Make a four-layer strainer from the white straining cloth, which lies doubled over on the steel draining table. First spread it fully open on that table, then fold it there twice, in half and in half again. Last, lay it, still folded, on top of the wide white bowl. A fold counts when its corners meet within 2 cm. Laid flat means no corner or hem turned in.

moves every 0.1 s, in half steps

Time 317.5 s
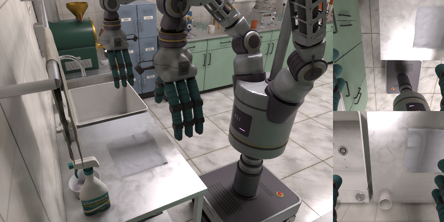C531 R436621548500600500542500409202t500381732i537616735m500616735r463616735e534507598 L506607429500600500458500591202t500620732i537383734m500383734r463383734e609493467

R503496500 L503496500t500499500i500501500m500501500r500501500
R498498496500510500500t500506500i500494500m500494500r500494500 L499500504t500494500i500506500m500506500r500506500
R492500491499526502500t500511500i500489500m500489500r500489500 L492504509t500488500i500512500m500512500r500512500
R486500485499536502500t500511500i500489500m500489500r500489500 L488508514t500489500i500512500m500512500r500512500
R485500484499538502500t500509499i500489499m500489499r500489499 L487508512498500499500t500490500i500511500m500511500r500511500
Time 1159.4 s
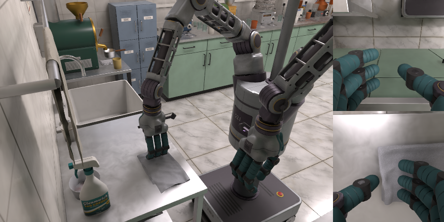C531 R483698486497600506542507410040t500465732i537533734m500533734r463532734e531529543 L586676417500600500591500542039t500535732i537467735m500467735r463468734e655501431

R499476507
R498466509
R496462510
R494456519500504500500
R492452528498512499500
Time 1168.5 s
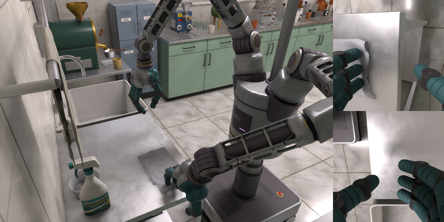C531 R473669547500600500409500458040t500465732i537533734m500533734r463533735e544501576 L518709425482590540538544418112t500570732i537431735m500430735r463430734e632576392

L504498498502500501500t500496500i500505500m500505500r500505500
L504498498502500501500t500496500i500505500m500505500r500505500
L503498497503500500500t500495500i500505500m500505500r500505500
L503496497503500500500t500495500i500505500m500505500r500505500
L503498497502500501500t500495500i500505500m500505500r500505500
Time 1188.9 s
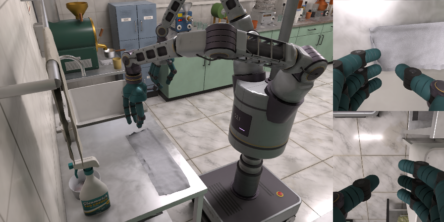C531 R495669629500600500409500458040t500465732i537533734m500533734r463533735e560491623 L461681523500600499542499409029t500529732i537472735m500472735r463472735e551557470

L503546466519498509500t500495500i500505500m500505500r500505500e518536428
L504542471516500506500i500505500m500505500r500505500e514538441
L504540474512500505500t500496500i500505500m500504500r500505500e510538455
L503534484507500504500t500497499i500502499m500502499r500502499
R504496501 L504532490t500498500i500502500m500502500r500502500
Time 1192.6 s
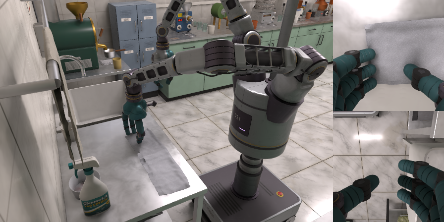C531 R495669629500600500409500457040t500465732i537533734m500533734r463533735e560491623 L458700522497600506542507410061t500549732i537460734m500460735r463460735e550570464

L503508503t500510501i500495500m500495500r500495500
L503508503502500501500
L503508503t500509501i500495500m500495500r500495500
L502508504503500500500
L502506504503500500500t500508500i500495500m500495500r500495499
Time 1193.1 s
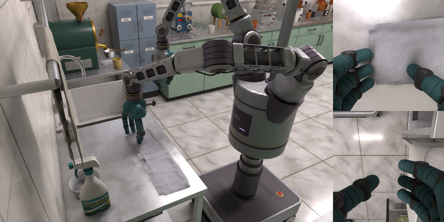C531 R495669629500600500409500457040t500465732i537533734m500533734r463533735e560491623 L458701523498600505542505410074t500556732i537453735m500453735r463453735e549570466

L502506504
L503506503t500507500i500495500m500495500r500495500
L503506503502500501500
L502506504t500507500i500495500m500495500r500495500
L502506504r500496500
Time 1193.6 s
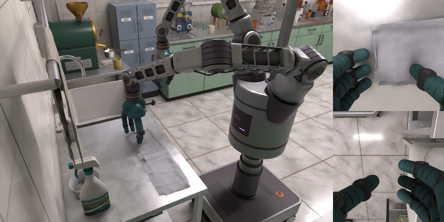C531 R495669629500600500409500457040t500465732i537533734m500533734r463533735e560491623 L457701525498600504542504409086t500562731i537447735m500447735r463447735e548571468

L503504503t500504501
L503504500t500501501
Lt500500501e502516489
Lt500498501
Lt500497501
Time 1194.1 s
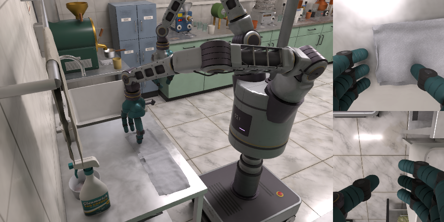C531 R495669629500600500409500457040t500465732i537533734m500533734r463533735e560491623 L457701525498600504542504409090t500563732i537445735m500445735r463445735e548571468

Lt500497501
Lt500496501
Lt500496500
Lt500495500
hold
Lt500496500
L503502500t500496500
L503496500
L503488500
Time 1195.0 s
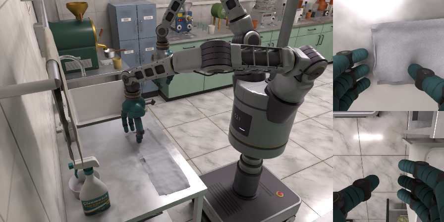C531 R495669629500600500409500458040t500465732i537533734m500533734r463533735e560491623 L457701525498600504542504409084t500557732i537445735m500445735r463445735e548571468

L503480500
R504496498 L504470501t500500499
L505464504t500502500
L506462508
L506458511
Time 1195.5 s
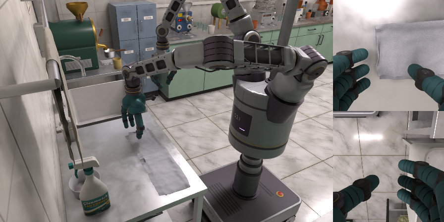C531 R495669629500600500409500457040t500465732i537533734m500533734r463533735e560491623 L458693527497600505542506410084t500558732i537445735m500445735r463445735e550567467

L508452515t500501500
L510446519e501484508
L510450519
L505468510
hold
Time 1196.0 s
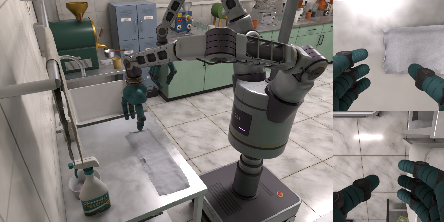C531 R495669629500600500409500457040t500465732i537533734m500533734r463533735e560491623 L459683530497600505542506410085t500558732i537445735m500445735r463445735e551560467

hold
R501496498 L504498498
hold
L512492489500498500500t500496500i500504500m500504500r500504500
L533480459498488499500t500490500i500509500m500510500r500510500
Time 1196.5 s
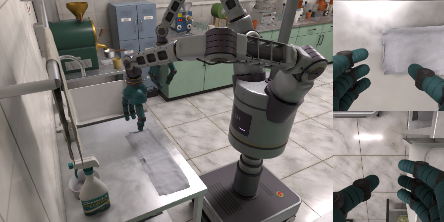C531 R495669629500600500409500457040t500465732i537533734m500533734r463533735e560491623 L460683529498600505544505410082t500557732i537446735m500446735r463446735e551560467

L553470430498478499500t500488500i500512500m500512500r500512500
L563464415498474499500t500493500i500505500m500505500r500505500e548456433
L565466413500474497500t500496499i500502499m500502499r500502499
L559470416500474494500t500497500i500503500m500503500r500503500
L554474417498474493500i500501500m500501500r500501500
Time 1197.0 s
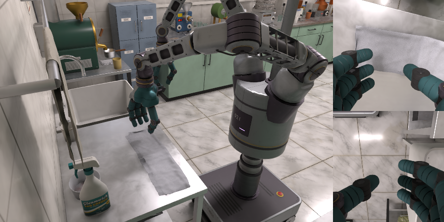C531 R495669629500600500409500458040t500465732i537533734m500533734r463533735e560491623 L475675508497600503563504423063t500547732i537456734m500456734r463456734e565546451

L552478418498472493500t500495499i500503500m500503500r500503500
L551480417498470493500t500497500i500502500m500503500r500503500e540478460
R504496498 L548484417497470495500i500501500m500501500r500501500e537482463
L545488417497470495500t500500501
L544494419498470496500t500499500i500501500m500501500r500501500
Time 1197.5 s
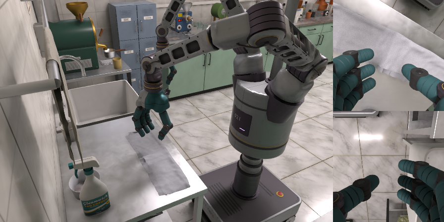C531 R495669629500600500409500457040t500465732i537533734m500533734r463533735e560491623 L487672486498600500582501443058t500544732i537457734m500458734r463458734e577537440

L540496421498470496500t500495499i500503500m500503500r500503500
L538498419500468497500t500499500i500502500m500501500r500502500
L537496424500466497500e533496471
L537498421500466497500
L536500422500466497500
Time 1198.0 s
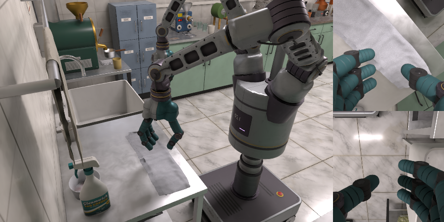C531 R495669629500600500409500458040t500465732i537533734m500533734r463533735e560491623 L496672466500600500596500470055t500542732i537459734m500459734r463460734e589532433

L531500424501466498500t500501500
L530500426500466500500
L530502426498464499500
L529504427498462499500e521502481
L525504426498462499500
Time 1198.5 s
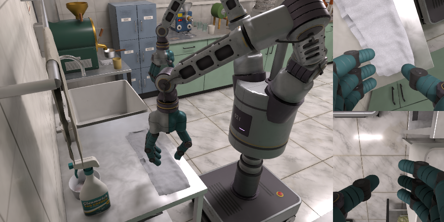C531 R495669629500600500409500457040t500465732i537533734m500533734r463533735e560491623 L503673446500600500600500504055t500543732i537459734m500459734r463460734e597529427

L523508425500464500500
L520510428500464500500
L521512430500462500500
L515512434497462500500
L513512442497466500500
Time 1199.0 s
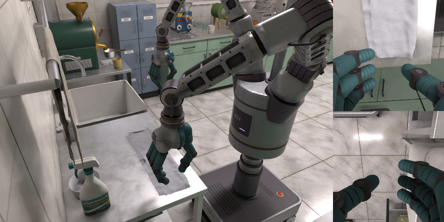C531 R495669629500600500409500458040t500465732i537533734m500533734r463533735e560491623 L507677428500600500593499538055t500543732i537459734m500459734r463460734e602530424

L508506467
L505500488499494502500
hold
hold
hold
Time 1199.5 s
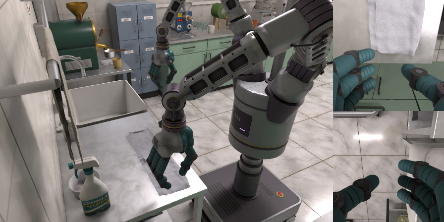C531 R495669629500600500409500457040t500465732i537533734m500533734r463533735e560491623 L507678425500600500590500543055t500543732i537459734m500459734r463460734e602530423

hold
L500498503
hold
hold
hold
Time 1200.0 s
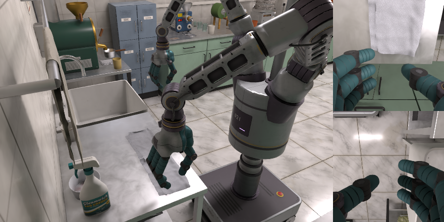C531 R495669629500600500409500457040t500465732i537533734m500533734r463533735e560491623 L507678425500600500590500543055t500543732i537459734m500459734r463460734e602530423

L512510492498500490500e480526496
L523524486496500480500
L527534484496500478500
L524532484496498480500
L523528486496498483500
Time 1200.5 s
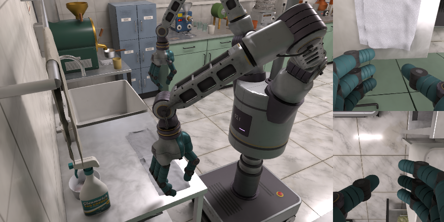C531 R495669629500600500410500457040t500465732i537533734m500533734r463533735e560491623 L512685422515599498589487544056t500543732i537459734m500459734r463460734e595537424

L519526490495500488500
L515526492495500490500
L510526495497500495500
L504526498
L503524500
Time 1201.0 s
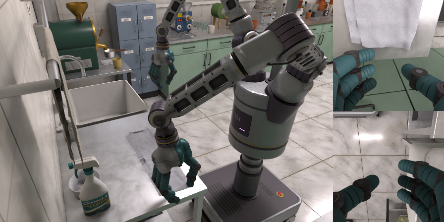C531 R495669629500600500409500458040t500465732i537533734m500533734r463533735e560491623 L515693420522598496588482544056t500543732i537459734m500459734r463460734e589543424

L503522500
L503518500
L503516500
L503512500
L503508500
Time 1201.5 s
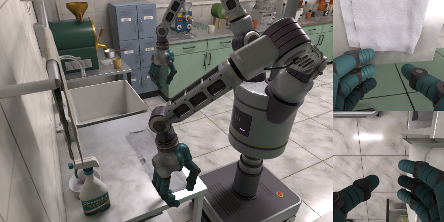C531 R495669629500600500409500457040t500465732i537533734m500533734r463533735e560491623 L515698420522598495588483544056t500543732i537459734m500459734r463460734e587546424

L501504498
hold
L503500500
Li500499501
L503498500498500499500
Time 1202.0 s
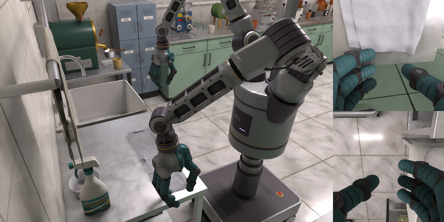C531 R495669629500600500409500457040t500465732i537533734m500533734r463533735e560491623 L515699420521598495588483544056t500543732i537460734m500459734r463460734e587546424

hold
L502500501
Li500498501
hold
L503502503
L505502504i500497501
L505502507
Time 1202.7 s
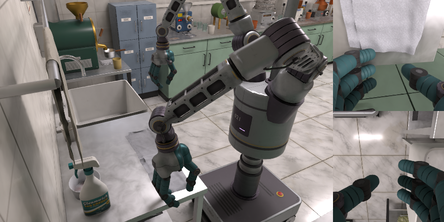C531 R495669629500600500409500457040t500465732i537533734m500533734r463533735e560491623 L515698421521598495588483544056t500543732i537460734m500459734r463460734e587546424

L506502508
L509502511
L511502509i500496501
hold
L506502502
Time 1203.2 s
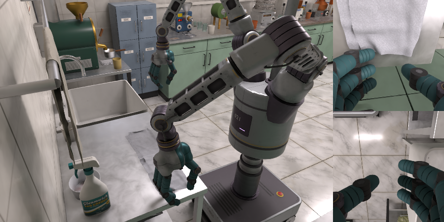C531 R495669629500600500409500458040t500465732i537533734m500533734r463533735e560491623 L516698422521598495588484544056t500543732i537459734m500459734r463460734e587545425

L504500501
L504496501
L506490500e498510496
L506484500
L504480498i500501500
L501480493
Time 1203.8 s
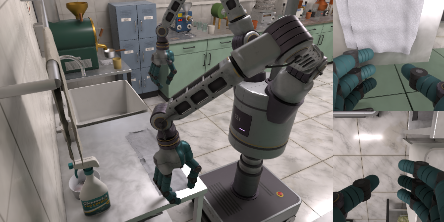C531 R495669629500600500409500458040t500465732i537533734m500533734r463533735e560491623 L516696422521598495588483544056t500543732i537457735m500459734r463460734e588544424

L500482484i500502499
L501484472
L502486464
L503492476
L502496491
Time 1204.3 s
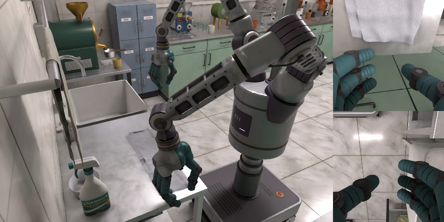C531 R495669629500600500409500458040t500465732i537533734m500533734r463533735e560491623 L516693416522597495588483544056t500543732i537459734m500459734r463460734e590544423

hold
hold
L499500510
L497504519
L496506520
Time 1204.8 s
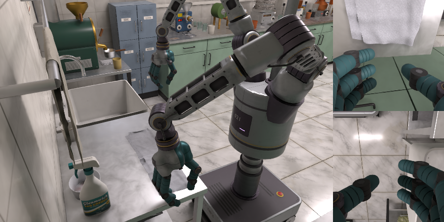C531 R495669629500600500409500458040t500465732i537533734m500533734r463533735e560491623 L515694418522597495588483544056t500543732i537459734m500459734r463460734e589544424

L497506516
L498508511
L500510506
L502514501
L503514500
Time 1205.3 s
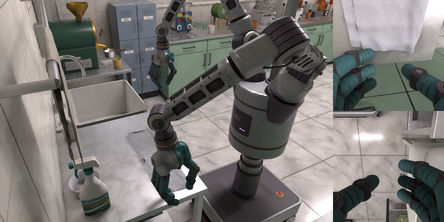C531 R495669629500600500409500457040t500465732i537533734m500533734r463533735e560491623 L514697421522597495588483544056t500543732i537459734m500459734r463460734e587546425

L503512500
L503506500
hold
Li500499501
L503502500
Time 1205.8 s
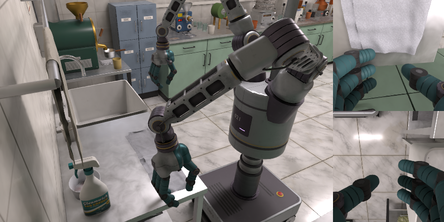C531 R495669629500600500409500458040t500465732i537533734m500533734r463533735e560491623 L514699421521598495588483544056t500543732i537460734m500459734r463460734e587547424

L501500498i500498502
L500500497
L497500497
L495502496i500496501
L494502495
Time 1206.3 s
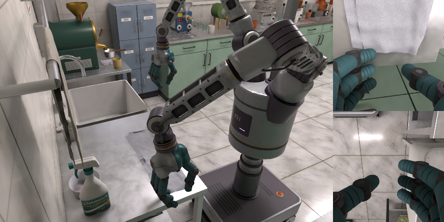C531 R495669629500600500409500457040t500465732i537533734m500533734r463533735e560491623 L513699420521598495588483544056t500543732i537463734m500459734r463460734e586548424

L492500493i500494502
L492500493i500493502
L490500494i500493502
L488502492i500493502
L487502491i500493502
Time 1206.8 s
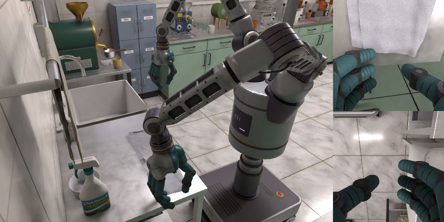C531 R495669629500600500409500457040t500465732i537533734m500533734r463533735e560491623 L509699418521598495588483544056t500543732i537461734m500459734r463460734e584550425

L488502492i500493502
L494502495i500492502
hold
hold
Li500492502
